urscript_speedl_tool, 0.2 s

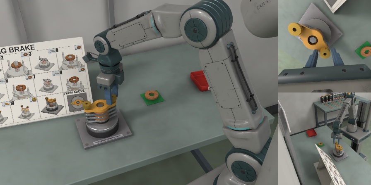R -102 668 837, 0 100 0, 36 0 93, 39. Camera 1657, -1 61 79, 100 1 0

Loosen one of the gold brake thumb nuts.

speedl(in_tool([-0.001, 0.003, -0.001, 0.01, -0.01, 0.33]), a=5)
rq_move(241)
